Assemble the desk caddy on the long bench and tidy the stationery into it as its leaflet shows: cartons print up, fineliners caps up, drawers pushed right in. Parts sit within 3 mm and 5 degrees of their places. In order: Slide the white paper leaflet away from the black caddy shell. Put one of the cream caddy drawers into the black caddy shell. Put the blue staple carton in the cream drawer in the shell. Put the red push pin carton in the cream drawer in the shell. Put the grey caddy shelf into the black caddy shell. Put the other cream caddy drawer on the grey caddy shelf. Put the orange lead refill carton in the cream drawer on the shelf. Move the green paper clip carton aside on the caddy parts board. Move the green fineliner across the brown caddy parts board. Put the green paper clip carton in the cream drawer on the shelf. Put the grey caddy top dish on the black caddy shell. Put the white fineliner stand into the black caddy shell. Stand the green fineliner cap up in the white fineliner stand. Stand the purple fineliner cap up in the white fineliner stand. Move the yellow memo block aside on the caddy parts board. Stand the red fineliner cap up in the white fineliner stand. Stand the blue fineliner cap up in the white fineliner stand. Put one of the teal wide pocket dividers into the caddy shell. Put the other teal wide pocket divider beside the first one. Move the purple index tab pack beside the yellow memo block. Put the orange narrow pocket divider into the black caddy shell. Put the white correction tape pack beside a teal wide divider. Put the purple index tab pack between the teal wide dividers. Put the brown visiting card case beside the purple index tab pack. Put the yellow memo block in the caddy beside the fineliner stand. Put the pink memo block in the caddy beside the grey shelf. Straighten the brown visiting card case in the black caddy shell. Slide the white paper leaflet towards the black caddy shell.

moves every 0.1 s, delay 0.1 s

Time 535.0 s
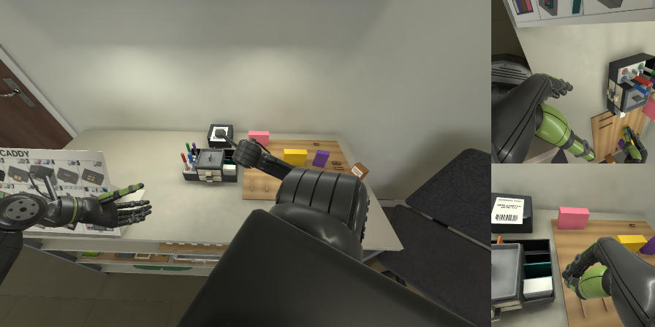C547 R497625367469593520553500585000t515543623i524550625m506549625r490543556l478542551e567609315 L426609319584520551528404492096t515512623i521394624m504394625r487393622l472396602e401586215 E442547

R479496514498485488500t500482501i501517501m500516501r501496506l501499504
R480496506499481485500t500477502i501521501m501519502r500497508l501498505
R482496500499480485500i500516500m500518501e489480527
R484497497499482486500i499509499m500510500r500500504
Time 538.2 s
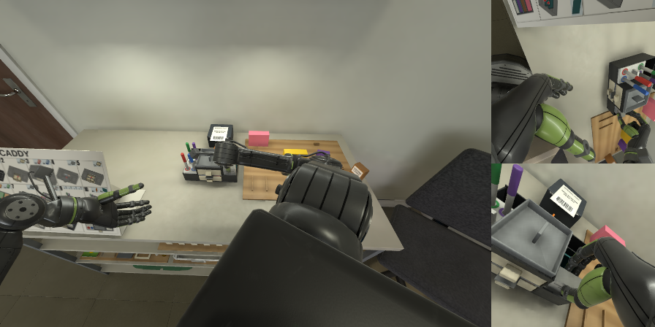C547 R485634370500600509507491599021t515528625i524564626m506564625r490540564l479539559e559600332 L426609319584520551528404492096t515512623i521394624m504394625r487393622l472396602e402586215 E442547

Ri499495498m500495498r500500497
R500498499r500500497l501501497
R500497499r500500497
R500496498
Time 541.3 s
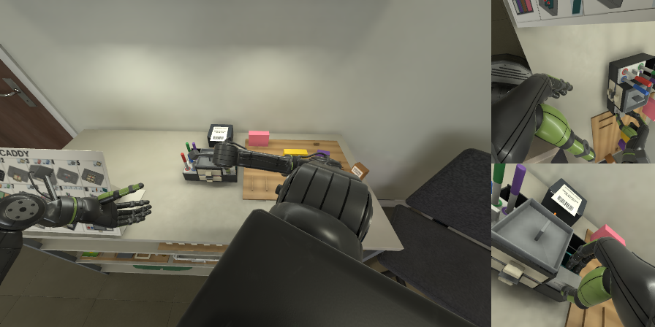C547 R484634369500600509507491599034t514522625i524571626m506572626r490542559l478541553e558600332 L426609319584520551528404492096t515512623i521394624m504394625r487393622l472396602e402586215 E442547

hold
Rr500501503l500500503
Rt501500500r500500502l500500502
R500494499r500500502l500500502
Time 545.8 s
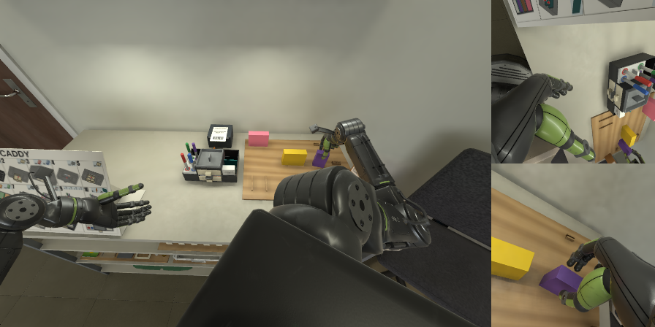C547 R587632388500600500527500596038t515520625i524573626m506573626r490540566l478540559e589599290 L426609319584520551528404492096t515512623i521394624m504394625r487393622l472396602e401586215 E442547

Rt500505500i500494500m500494500
Rt500505500i500494500m500494500
Rt500504500i500494500m500494500
Rt500505500i500494500m500494500
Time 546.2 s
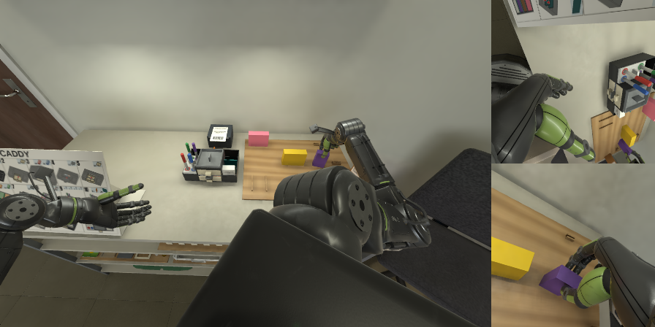C547 R587632388500600500527500596024t515527625i524566626m506566626r490540566l478540559e589599290 L426609319584520551528404492096t515512623i521394624m504394625r487393622l472396602e401586215 E442547

Rt500502499i500498499m500498499
Rt500509498i499496499m500496498r500500499
Rt501516495i499494497m500494496r500500497l500500497
Rt502519494i499492497m500492496l501500497
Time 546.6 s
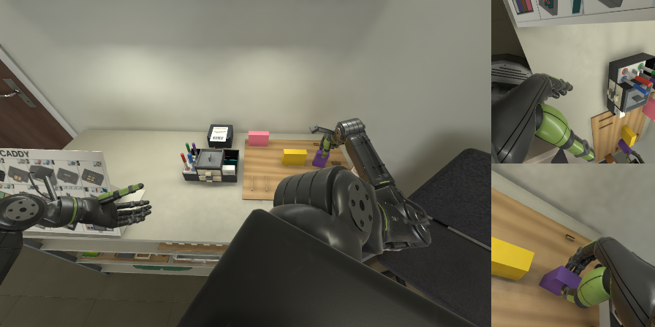C547 R587632388500600500527500596021t515527625i524564626m506564626r490540565l478540559e589599290 L426609319584520551528404492096t515512623i521394624m504394625r487393622l472396602e401586215 E442547

Rr500500497
Ri499491498m500491497r500500497l501501498
Rt501517495l500500498
Rr500500497l500500498
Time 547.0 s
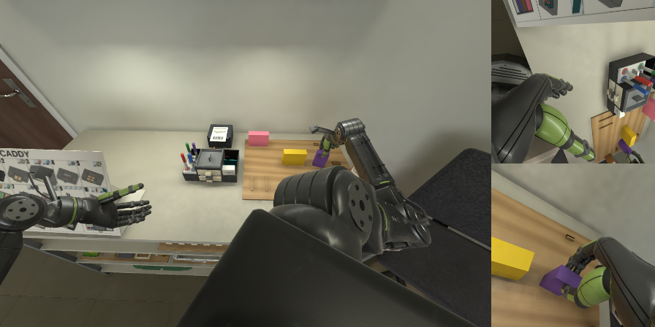C547 R587632388500600500527500596020t515529624i524564625m507564625r490540562l479540555e589599290 L426609319584520551528404492096t515512623i521394624m504394625r487393622l472396602e401586215 E442547

R500491499r500500497l500500498
R500481499
R501474498t502517495i498491497r500501498l500501498
R501472498
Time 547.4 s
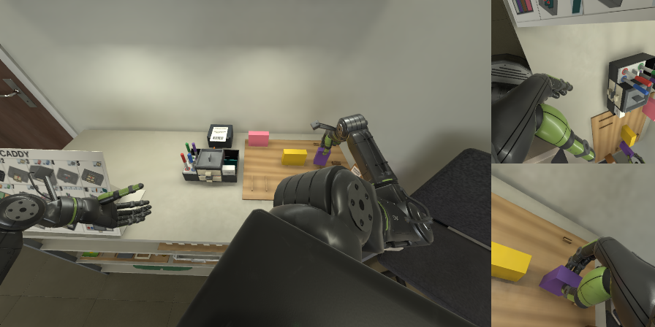C547 R587625388500600500527500596020t515529624i524563626m507564625r490540558l479540553e590597291 L426609319584520551528404492096t515512623i521394624m504394625r487393622l472396602e401586215 E442547

R501479499e500498506
R501491499500501500500r499501499l500501499e498502504
hold
hold
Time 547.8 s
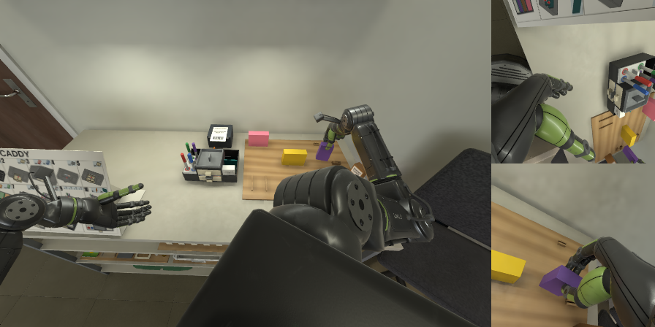C547 R587620388500600500528500596020t515529624i524563625m507564625r490541557l478541552e590596293 L426609319584520551528404492096t515512623i521394624m504394625r487393622l472396602e401586215 E442547

R492487500503495504500r500501499
R483476500506490507500
R473473498509487511500
R464475495512484514500
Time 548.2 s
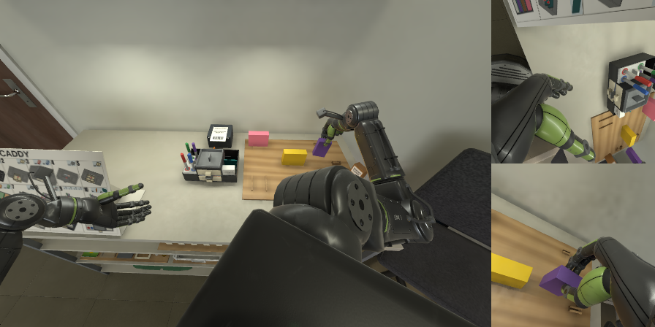C547 R582614388493600506518496598020t515529624i524563625m507563625r490542556l478542551e590596292 L426609319584520551528404492096t515512623i521394624m504394625r487393622l472396602e401586215 E442547

R457480493515483516500
R453486493516483517500
R450491493515484518500
R449493494513486517500
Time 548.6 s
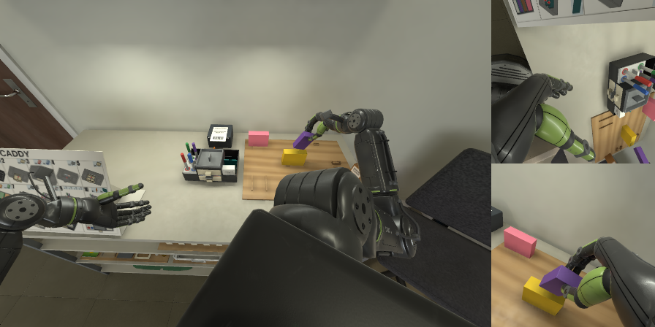C547 R561606387466591522497475597020t515529624i524563625m507563625r490542556l478542551e585604288 L426609319584520551528404492096t515512623i521394624m504394625r487393622l472396602e401586215 E442547

R447494495507492516500
R443494495500498515500
R440492497495503512500
R441489499491506508500
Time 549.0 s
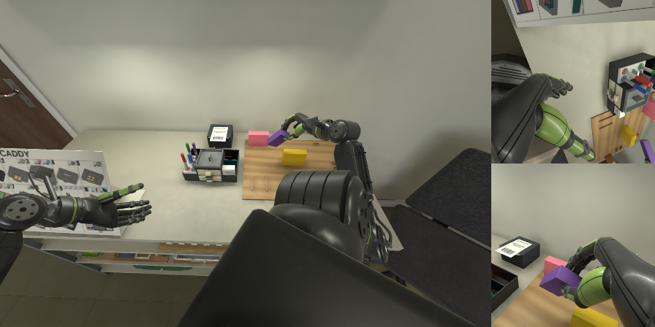C547 R536604385444579524495467594020t515529624i524563625m507563625r490542556l478542551e575614287 L426609319584520551528404492096t515512623i521394624m504394625r487393622l472396602e401586215 E442547

R441485500489507503500
R441483500489508497500
R445483496489508489500
R449483491490507482500
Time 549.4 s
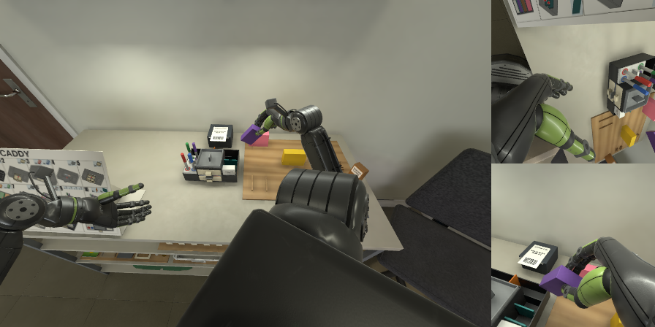C547 R510598385447583518506483598020t515529624i524563625m507563625r490542556l478542551e569614302 L426609319584520551528404492096t515512623i521394624m504394625r487393622l472396602e401586215 E442547

R455484488492505477500
R461487486493503476500
R472495488494501479500e488437553
R482505492495499484500e495444533
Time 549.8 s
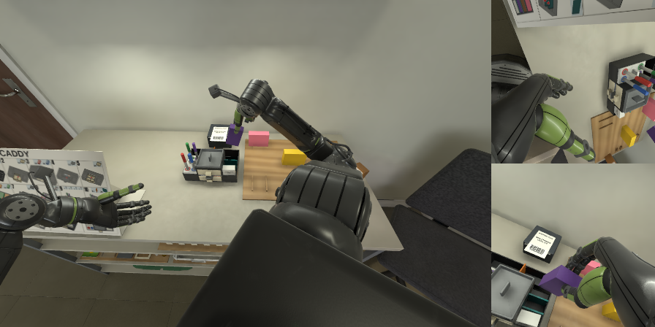C547 R492593380482598509509492599020t515529624i524563625m507563625r490542556l478542551e564586338 L426609319584520551528404492096t515512623i521394624m504394625r487393622l472396602e402586215 E442547

R483510493495498487500e495436527
R488518494495498489500e497445519
R494532495496499492500e496473509
R496539496497499496500e496501502
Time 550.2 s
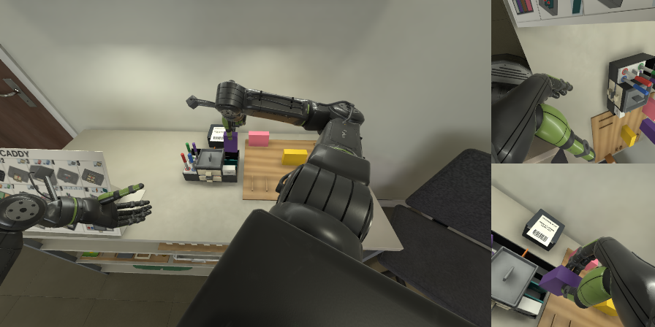C547 R487601378498600503506497600020t515529624i524563625m507563625r490542556l478542551e563567346 L426609318584520551528404492096t515512623i521394624m504394625r487393622l472396602e402586215 E442547

R497534498e498512499
R499522498e500511498
R500509497
hold
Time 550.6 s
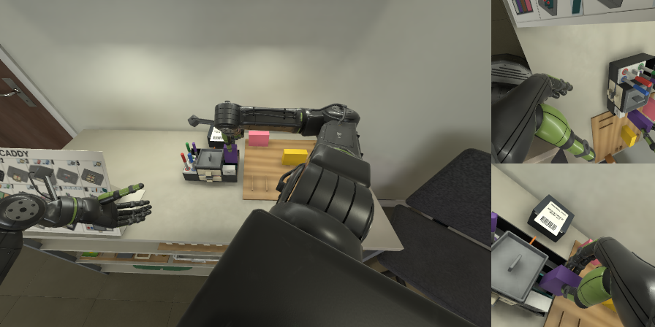C547 R486613378500600501506499600020t515529624i524563625m507563625r490542556l478542551e562568346 L426609318584520551528404492096t515512623i521394624m504394625r487393622l472396602e402586215 E442547

hold
hold
R498501500500499500500t502514496i499493498m499493497r500501499
R496503500t502511497i499494498m499494498
